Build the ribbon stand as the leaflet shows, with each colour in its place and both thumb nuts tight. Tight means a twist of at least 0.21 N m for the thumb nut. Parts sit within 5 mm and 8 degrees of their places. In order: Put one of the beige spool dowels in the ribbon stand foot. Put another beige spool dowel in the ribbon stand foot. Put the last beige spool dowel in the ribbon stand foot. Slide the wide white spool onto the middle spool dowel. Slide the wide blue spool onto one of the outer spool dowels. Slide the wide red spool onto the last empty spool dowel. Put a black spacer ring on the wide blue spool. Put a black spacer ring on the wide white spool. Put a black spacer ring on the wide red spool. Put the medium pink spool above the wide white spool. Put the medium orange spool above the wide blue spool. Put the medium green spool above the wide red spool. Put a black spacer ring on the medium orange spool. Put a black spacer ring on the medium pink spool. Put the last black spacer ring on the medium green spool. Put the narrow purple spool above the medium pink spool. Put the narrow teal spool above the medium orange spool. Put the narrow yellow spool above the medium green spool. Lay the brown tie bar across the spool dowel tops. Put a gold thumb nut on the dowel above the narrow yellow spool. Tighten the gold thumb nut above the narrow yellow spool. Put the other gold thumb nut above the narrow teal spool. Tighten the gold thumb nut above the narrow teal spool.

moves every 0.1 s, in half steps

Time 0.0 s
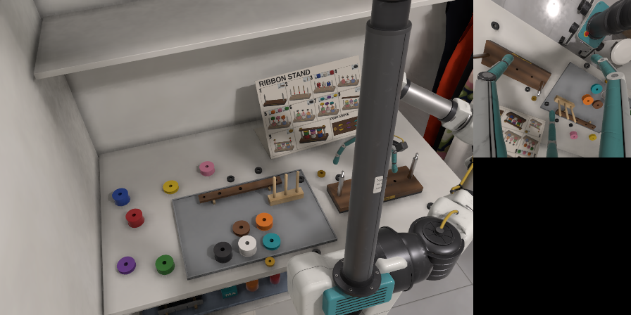C544 R571728459498600504405500469175t500404700i583548700m417548700e655693447

R498498498
R494498501t500506500i495497500m505497500
R488498503t500512500i490494500m510494500e498496500
R486498505t500512500i490494500m510494500e498492500
Rt500511500i491495500m509495500
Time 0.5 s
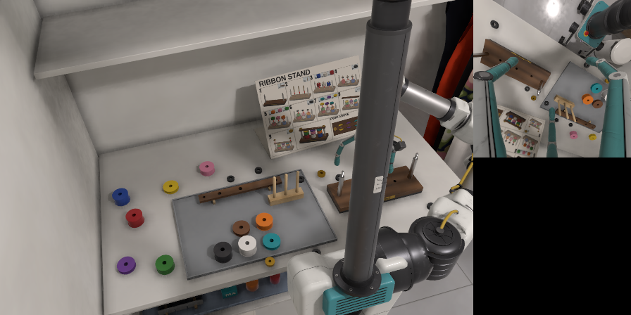C544 R570728459498600503405500469156t500416700i573542700m427542700e654693448

Rt500511500i490495500m510495500
Rt500511500i491495500m509495500
Rt500511500i491495500m509495500
Rt500511500i491494500m509494500
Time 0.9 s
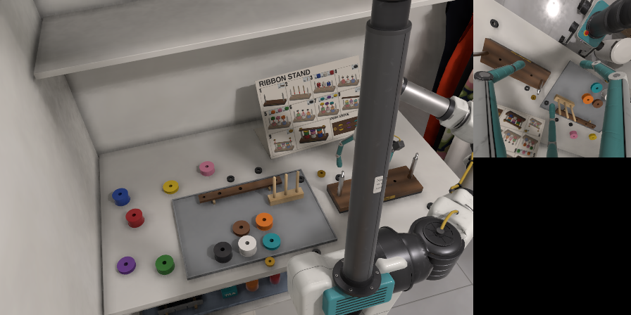C544 R570728460498600503405500469128t500431700i561536700m439536700e654692448

Rt500511500i491494500m509494500
Rt500511500i490494500m510494500
R498496496t500511500i490495500m510495500
R495494494t500511500i490495500m510495500
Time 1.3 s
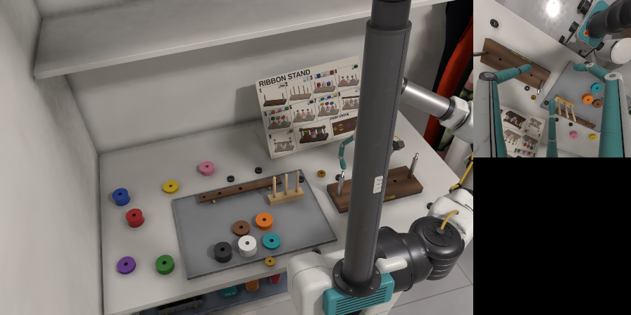C544 R570728460498600503405499469098t500446700i549528700m451528700e654692448

Rt500512500i490494500m510494500
Rt500512500i490494500m510494500
Rt500512500i490494500m510494500
Rt500512500i489494500m511494500
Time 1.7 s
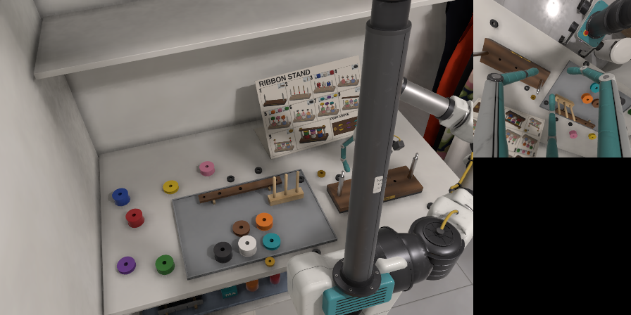C544 R569728459498600503405499469068t500462700i536521700m464521700e653692448

Rt500513500i489494500m511494500
Rt500513500i489494500m511494500
Rt500506500i490494500m510494500
Rt500504500i495497500m505497500
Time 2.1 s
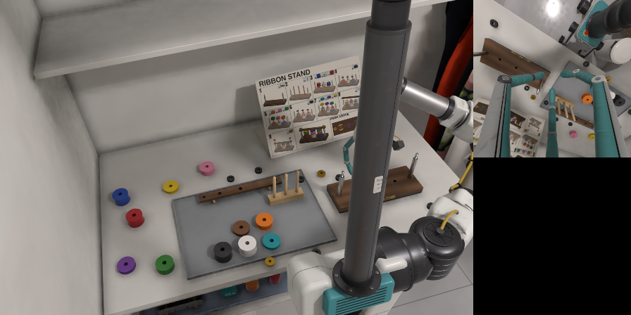C544 R569728459498600503405499469036t500477700i522513700m478513700e653692448

R494500501t500503499i498499499m502499499
R475508514500498500500t500501500i499499500m501499500e494490505
R452518530i499499500m501499500e481474514
R428528548500494500500t500499500e462458525
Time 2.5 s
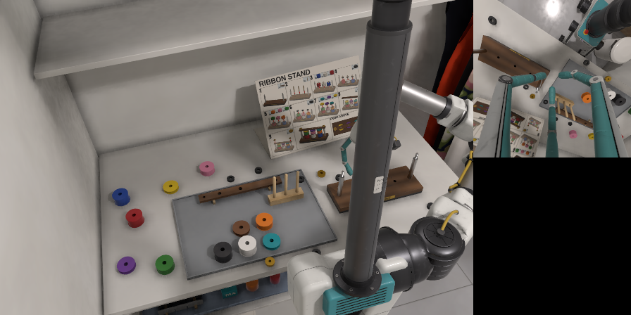C544 R566729462498600503405499469031t500479700i519511700m481511700e651690450

R415534558502492500500e450448530
R407538562502490500500e441458537
R407538564502490500500e433478542
R407538564502490502500e428496544
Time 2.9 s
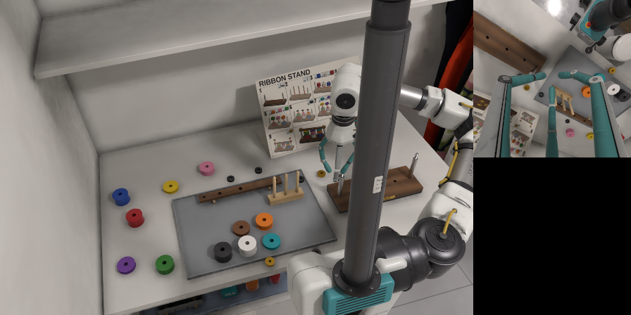C544 R554735470499600503406500465031t500478699i519511700m481511700e641683456

R407538566502490502500
R407538564502490502500
R411536562502490502500
R424532551
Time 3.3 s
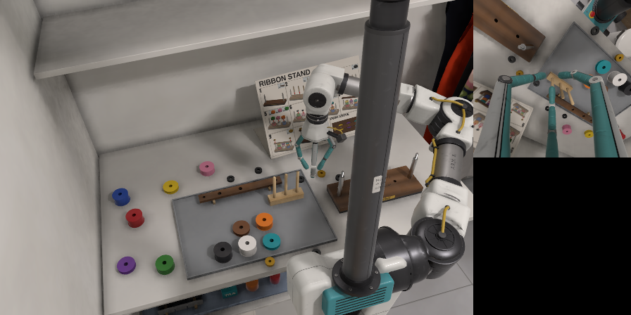C544 R537742482498600503409500459031t500478699i519511700m481511700e627684464

R439524539
R460516524502498500500
R475508514
R487504507
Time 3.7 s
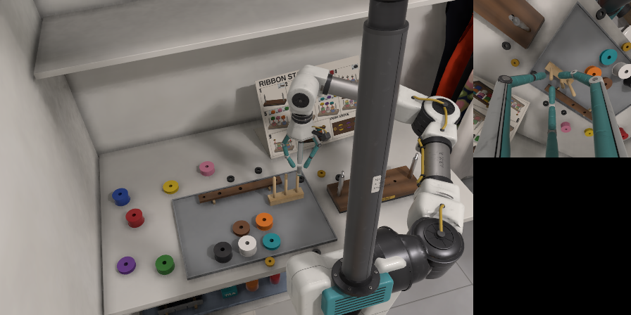C544 R529746488498600503410500457031t500478699i519511700m481511700e619685467

R492500503
hold
hold
hold
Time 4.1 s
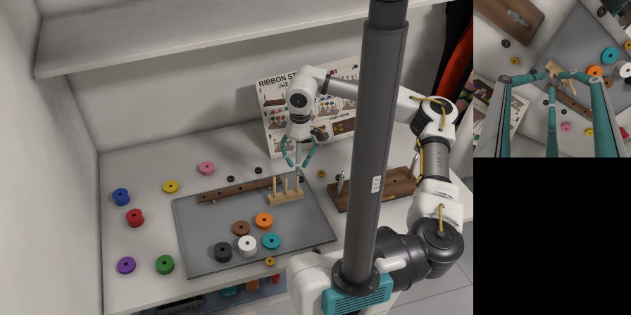C544 R528746489498600503410500457031t500478699i519511700m481511700e618685468

R498522500
R498550502
R500580502
R500592500
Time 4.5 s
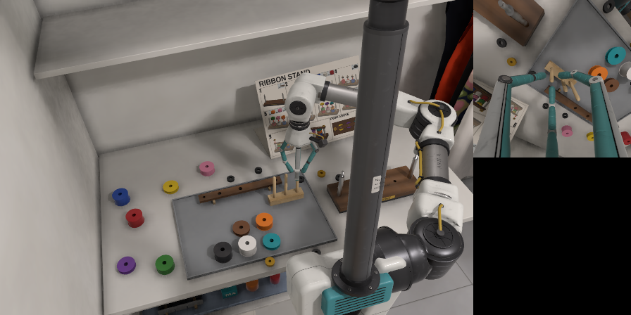C544 R528755489498600503410500457031t500478699i519511700m481511700e619689468

R500590498
R500580498
R500556498
R500534498
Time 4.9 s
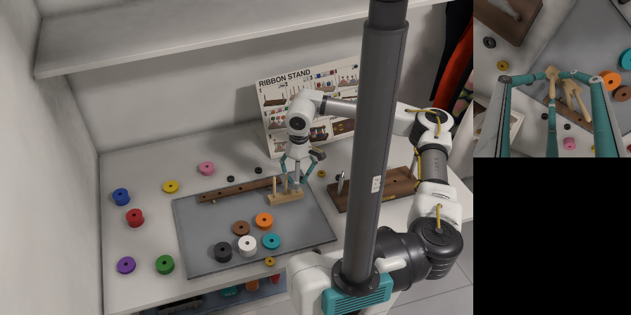C544 R528767489498600503410500457031t500478699i519511700m481511700e619695468

hold
hold
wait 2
R500498496t500505500i495497500m505497500
R499500494t500511500i490494500m510494500
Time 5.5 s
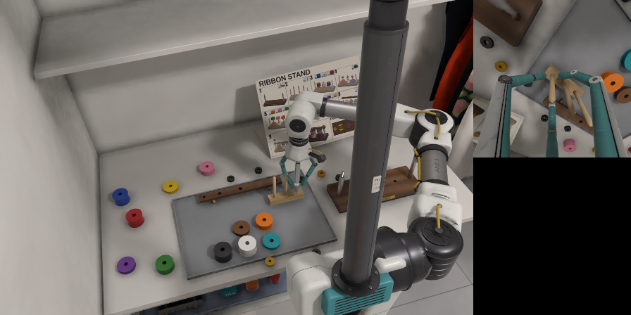C544 R528769489498600504410500457028t500480699i518510700m482510700e620696468

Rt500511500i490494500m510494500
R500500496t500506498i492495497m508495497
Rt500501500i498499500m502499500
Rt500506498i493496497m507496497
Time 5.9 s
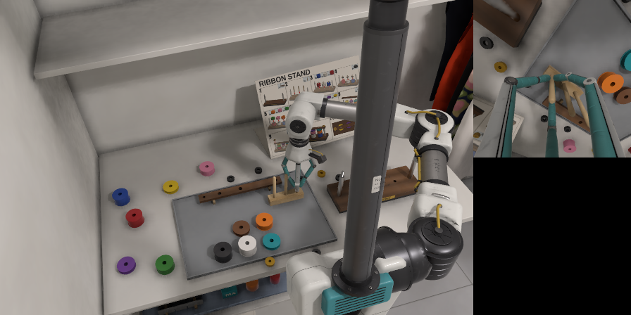C544 R528769489498600504410500457008t500489699i509505699m491505699e620697468

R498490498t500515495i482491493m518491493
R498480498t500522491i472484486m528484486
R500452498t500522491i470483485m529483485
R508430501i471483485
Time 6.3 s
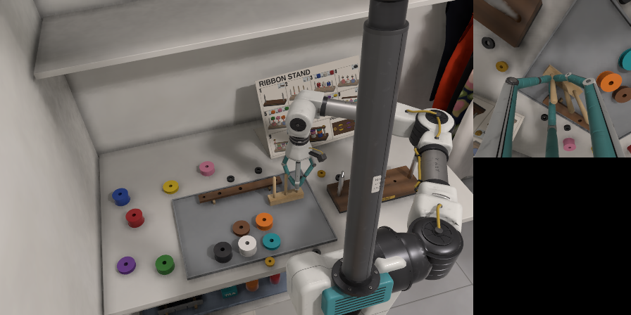C544 R528767489498600503410500457004t500492698i508504699m493504699e620695468

R542428520500496500500t500520492i473484486m527485486
R578444539500492500500t500518492i474484486m526487487e562476474
R607466557500488500500t500518493i475484487m525488488
R622482562500484500500t500517493m525489488
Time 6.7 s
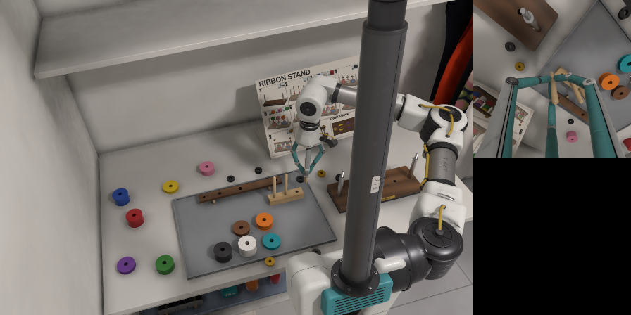C544 R538757494498600504411500454004t500493698i508505699m493503699e627691465

R626488559500484500500t500518493i473483486m527488487
R629492553500484500500
R634492538500484500500
R639492524500484498500i474483486
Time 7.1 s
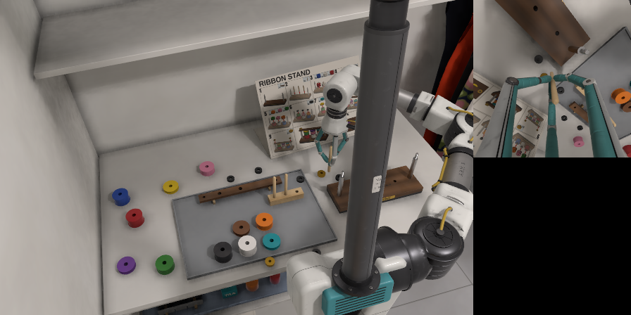C544 R559756503497600503416499446004t500493698i508505699m493503699e641692458

R641492508502484498500
R640492494502484498500e586502428
R637492480502484498500t500517493m526489487e589502418
R636490470500484498500e587502412
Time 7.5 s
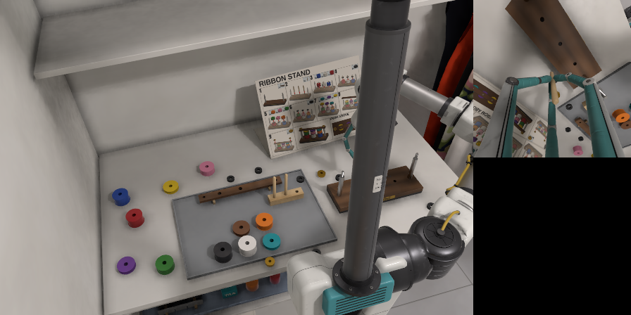C544 R583755504497600503422500438004t500493698i508505699m493503699e656692446

R633494462500484498500
R629498461500486500500t500518493i472482485m528489487
R611502464500488500500
R590506470
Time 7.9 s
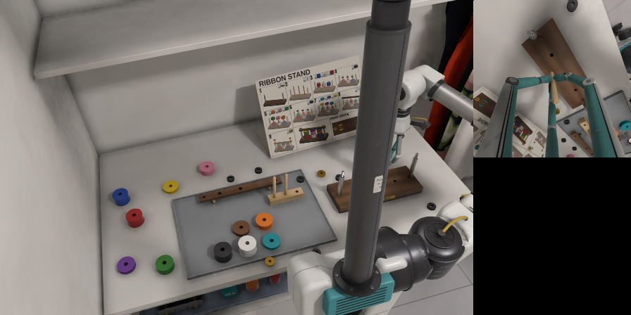C544 R602754498497600503426500432004t500493698i508505699m493504699e669694431

R557510481
R531510489498498498500i473483486
R511506493
R502504496
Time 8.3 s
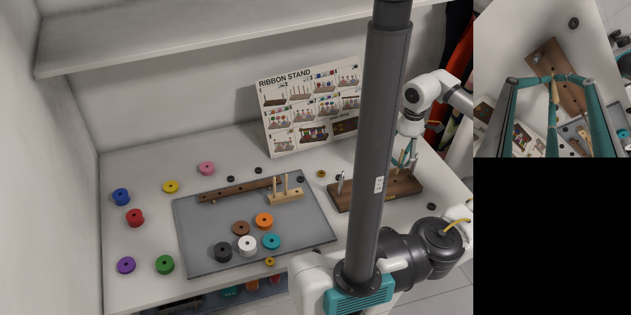C544 R612756495497600503428499430004t500493698i508505699m493504699e672695426

hold
R498500496t500517494i473484486m526489488
hold
hold
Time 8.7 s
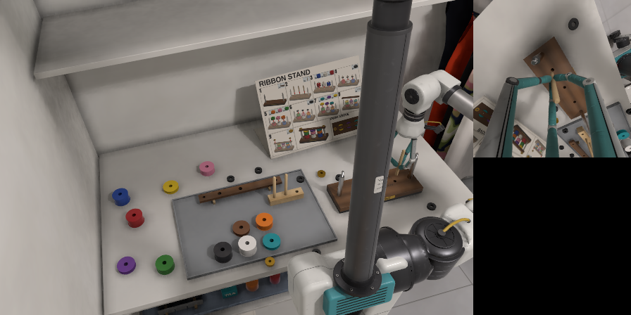C544 R612757495497600502428499430004t500493698i509504699m494504699e672695426

Rt500516494i474485487m525490489
Rt500515494i475485487m524490489
Rt500514495i476486488m523491490
hold
R500502496
R499510494
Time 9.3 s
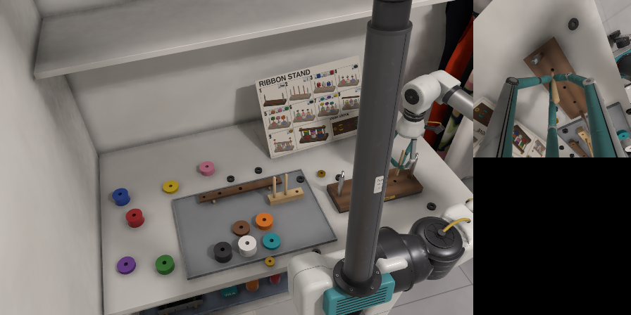C544 R612757495497600502428499430004t500493698i509504699m494504699e672695426

R499520494
R497524494t500513495i476487488m522491490
R497526494
R498524496
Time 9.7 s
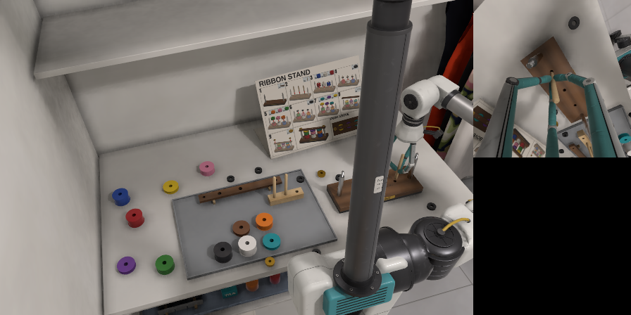C544 R612762494497600502428499430004t500492698i509505699m493504699e673696425

R500520496
R498516498
R498510498t501514495i475486488m523491490
hold
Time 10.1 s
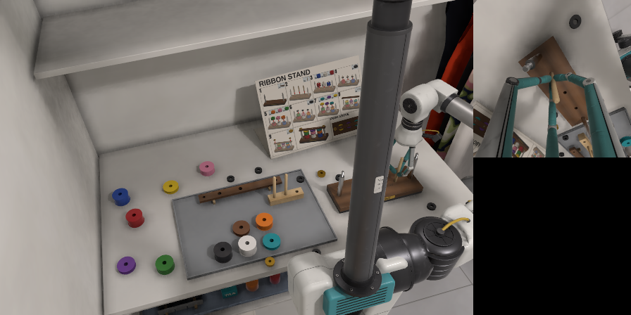C544 R612765494497600502428499430004t500493698i509504699m494504699e673697425

hold
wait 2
R498504498t501513495i476487488m522492490
R498510498
R498514498t501513495
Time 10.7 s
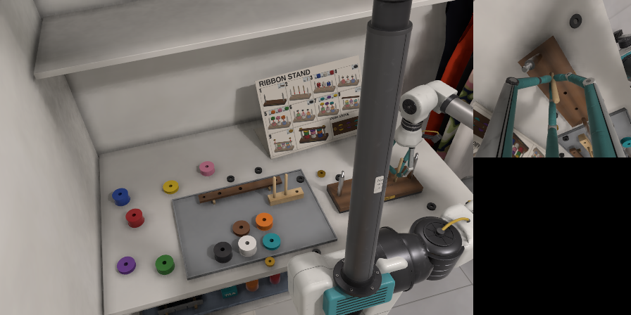C544 R612766494497600502428499430004t500493698i509505699m494505699e673697425

R498514498t501510496i481490491m517493493
R498510498t500503499i493497498m506498498
R498508496t500499500i501500500m499500500
Rt500499500i501500500m499501500
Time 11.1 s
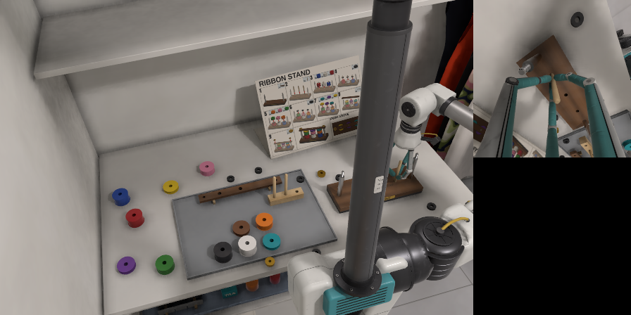C544 R612768494497600502428499430006t500492698i509505700m493505699e673697425

Rt500498500i501500500m499501500
Rt500498500i501501500m499501500
R500498498t500494500i505503500m495503500
Rt500493501i505503500m494503500
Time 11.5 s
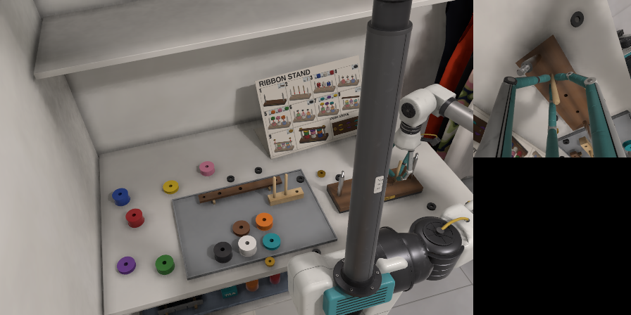C544 R612769494497600502428499430013t500488698i512507700m490507699e673698425

hold
Ri501501500
R498496498t500499500m498500500
R498492498
R498484496
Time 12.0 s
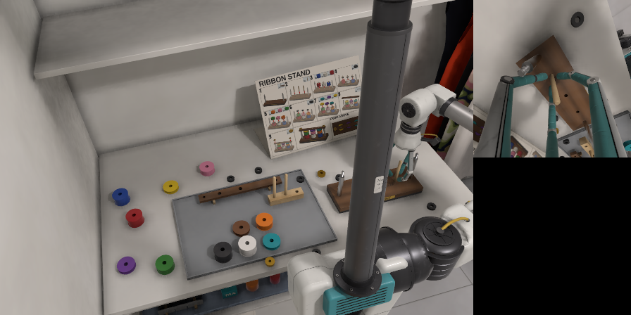C544 R612769494497600502428499430023t500482699i516509700m484509699e673698425

R498456496
R500424496
R498390498502502500500
R496370496e493470511
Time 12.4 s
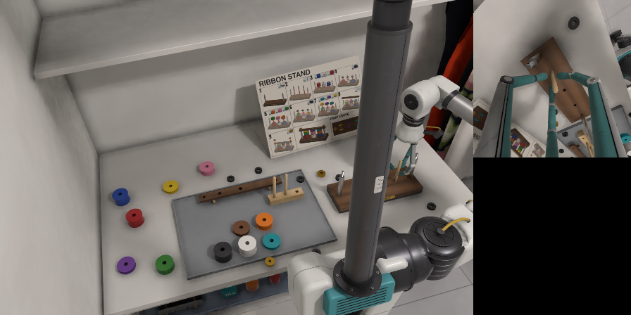C544 R612759494497600503428500430023t500482699i516509700m484509699e673696425

R482362496500504500500
R463370493
R425408491
R390450487500504500500
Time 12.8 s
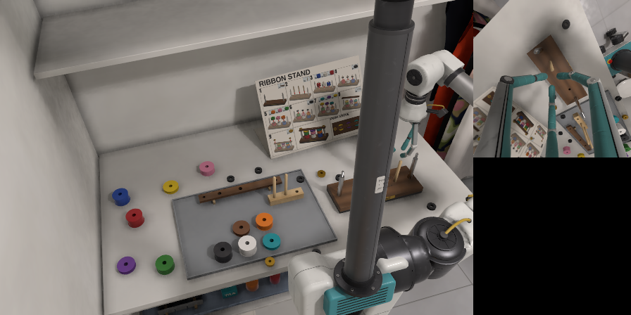C544 R607738494497600503427499432023t500482699i516509700m484509699e669690430

R366486486
R358504482500504500500t500497500i503502499m498502500e444484567
R356512484500504500500i503502499
R356516486500504500500i502502500
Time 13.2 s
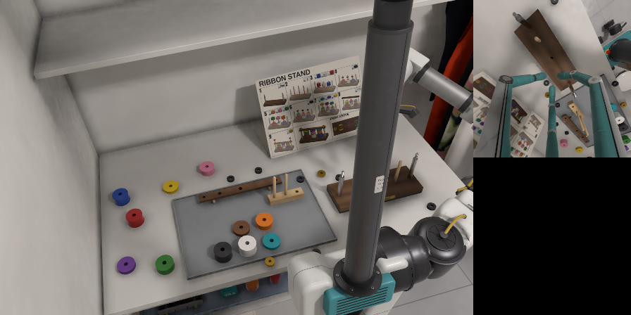C544 R588737492497600503426500433027t500480699i517510699m483510699e660688442

R356516485
R358518484500504500500
R358516482
R356516483500504502500
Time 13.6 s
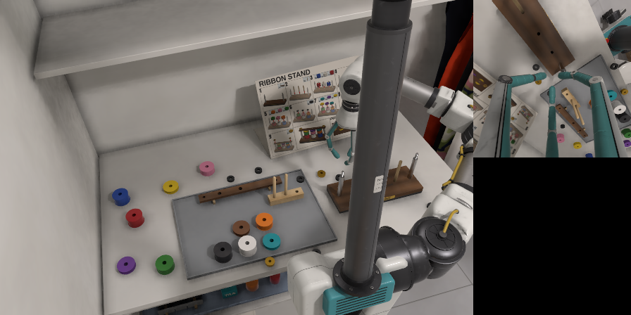C544 R562741490498600503424501435030t500479699i518511699m482511699e645686454

R354516483e401496561
R356518483500504502500e398494555
R358516484
R362514486500504502500
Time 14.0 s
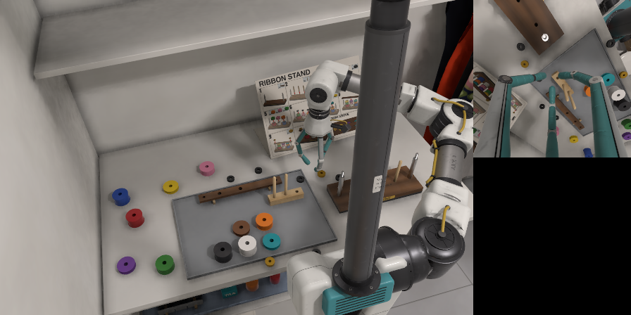C544 R538744487498600503423500436030t500479699i518511699m482511699e627685464

R380512486
R403510488
R437506489
R461502493
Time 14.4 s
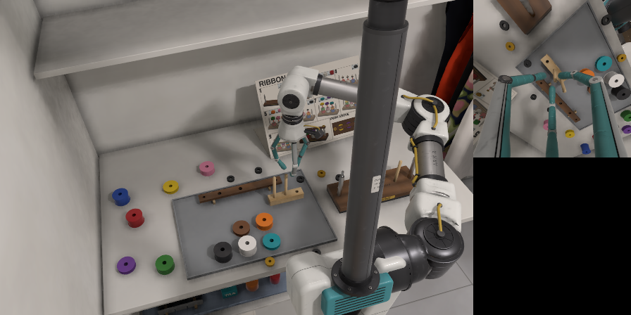C544 R521746486497600503422500437030t500479699i518511699m482511699e612685469

R482500496
R490498497502500500500
hold
R496498496
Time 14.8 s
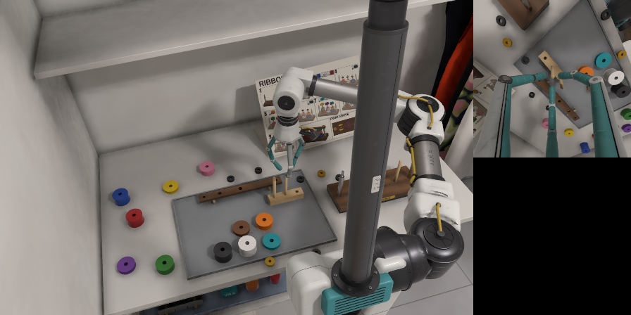C544 R518746486497600503422500437030t500479699i518511699m482511699e610685470

hold
hold
hold
R498522496
R498550496
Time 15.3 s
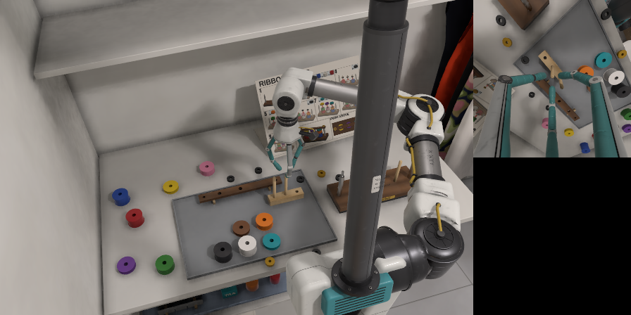C544 R518747485497600503422500437030t500479699i518511699m482511699e610685470

R498580496
R498592496
R498590496
R500580496
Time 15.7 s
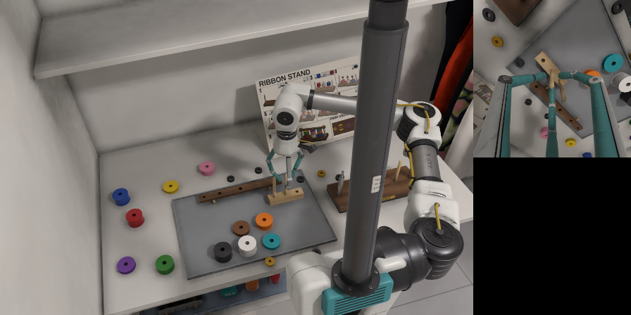C544 R518759485497600503422500437030t500479699i518511699m482511699e611692470

R500556496
R500532496
hold
hold
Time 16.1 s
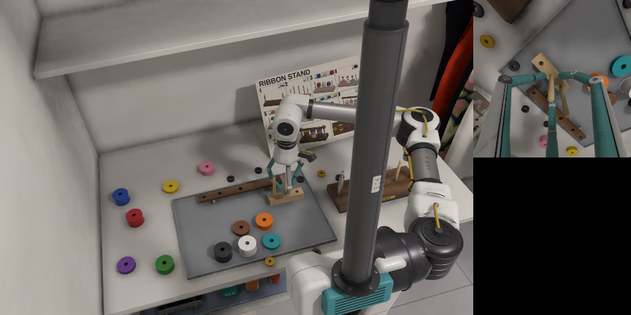C544 R518768485497600503422500437030t500479699i518511699m482511699e611696470

hold
hold
R500502498t500505500i496497500m504497500
R500504498t500510500i491494500m509495500
Rt500507500i494496500m506497500
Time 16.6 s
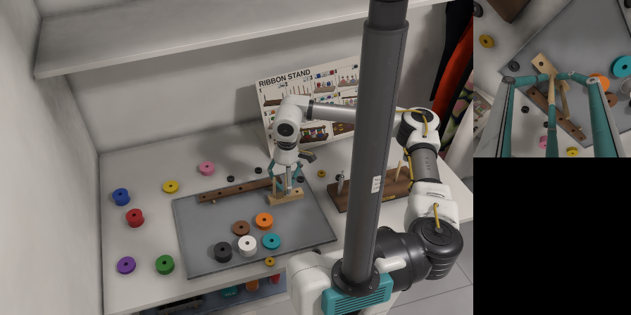C544 R518769485497600503422500437015t500487699i512507699m488507699e611696470

Rt500506498i492495497m508495497
R498500496t500501500i499499500m501499500
R498498496t500502500i497498500m502498500
R498492498t500510497i486492495m513493495
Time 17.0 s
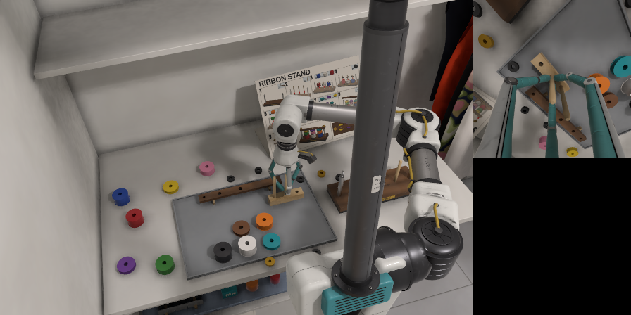C544 R518769485497600503422500437008t500489699i509505699m491505699e611696470

R500480498t500520492i475486488m525486488
R500454500t500522490i472484485m528484485
R508430503i473485486
R538424521t500519492
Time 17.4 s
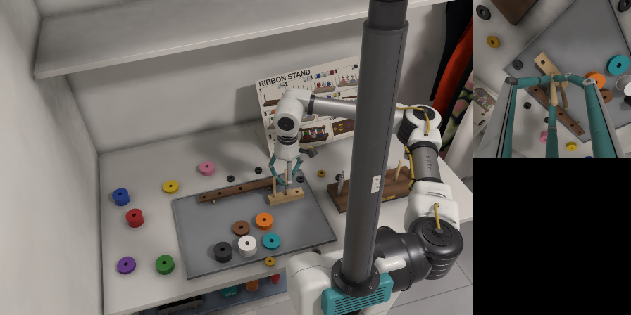C544 R519762486497600504422500437004t500492697i507504698m492505698e611694470

R572434538e561470481
R601450555e582480473
R616464560e588490468
R622472558e589494464
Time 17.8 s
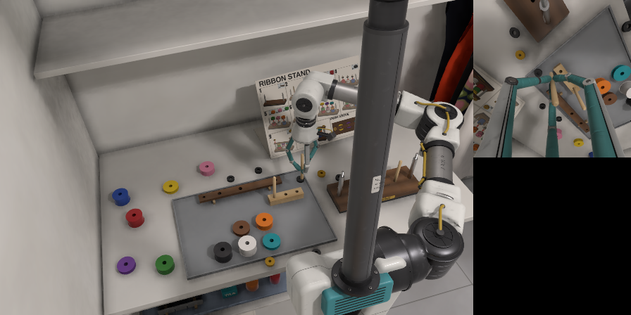C544 R532755493497600503422500437004t500492697i507504698m492505698e623690466

R627476547
R629476531
R634474514
R634474498
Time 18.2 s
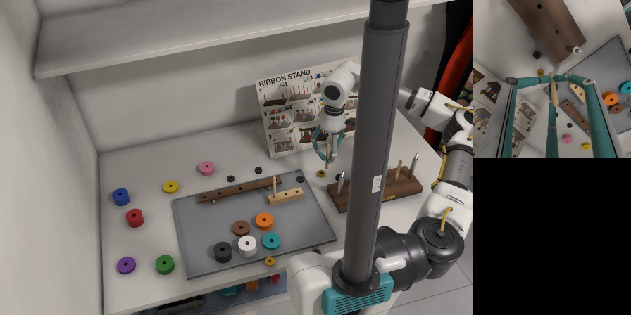C544 R557750500497600503422500437004t500492697i507504698m492505698e638689459

R633478482
R632482468
R631488458i473486485m527483485
R627500455498498498500
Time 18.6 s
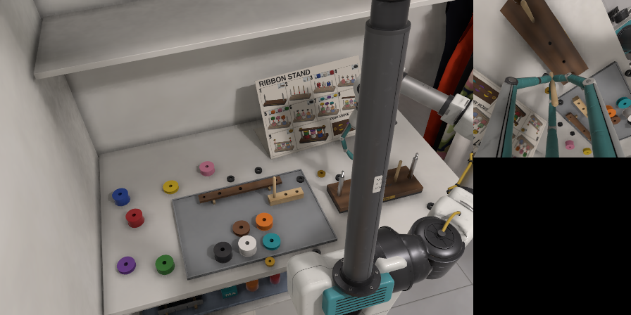C544 R579748496497600504422500437004t500492697i507504698m492505698e655690447

R619516455
R589536464
R558546477
R527542488
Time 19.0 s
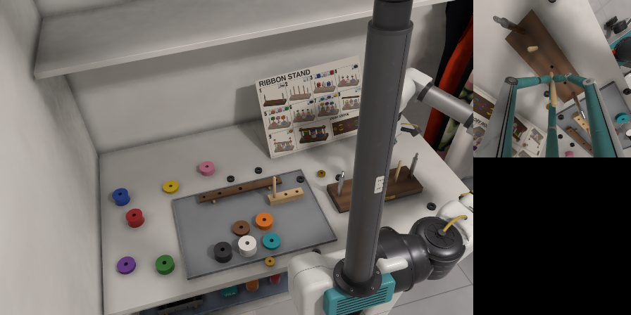C544 R594754491497600503423500437004t500492697i506504698m492505698e666694435

R510530495
hold
R500506498
hold
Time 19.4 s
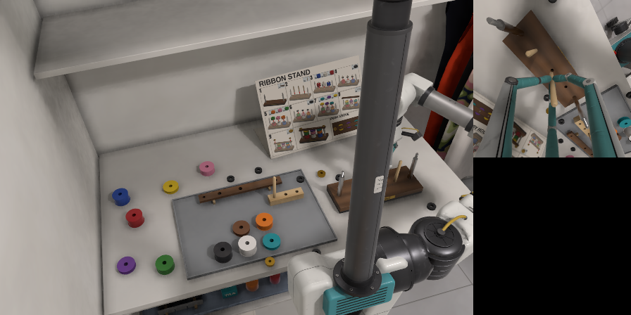C544 R594757490497600503423500437004t500492697i506504698m492505698e667695434

hold
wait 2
R496506496
R495514494e507498491
R495522494
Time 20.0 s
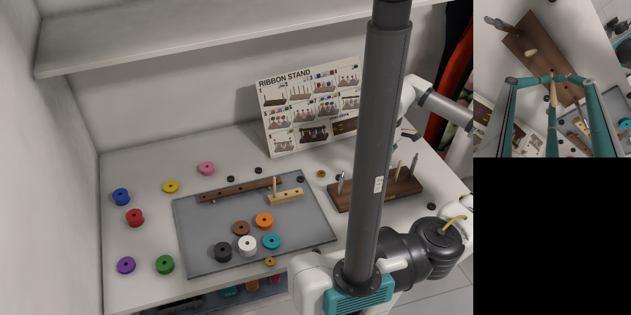C544 R594758490497600502423500437004t500492697i506504698m492505698e667695433

R497524494t500518493i473487486m528483484
R500524496
R500522498
R500518498
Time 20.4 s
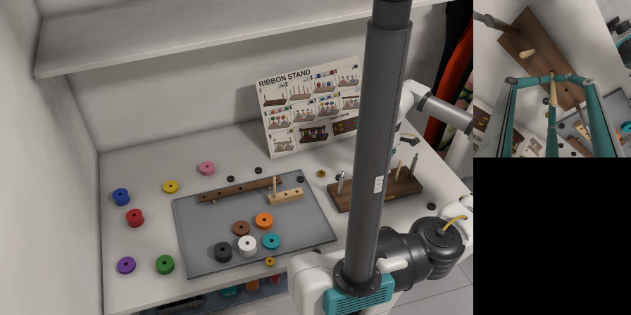C544 R594763490497600503423500437004t500492697i506504698m492505698e667695433

R498514496
R498508496
hold
hold
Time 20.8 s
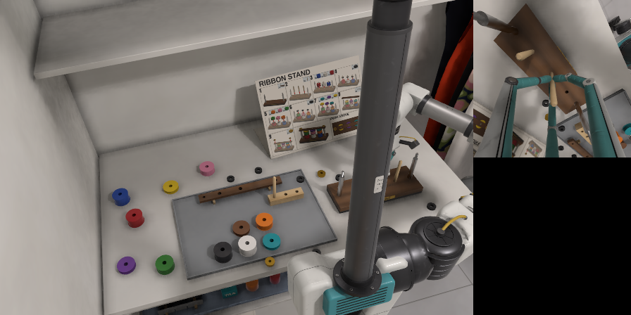C544 R594765490497600503423500437004t500492697i506504698m492505698e668696433

R498498498
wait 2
R498504498
R498510498
R498516498
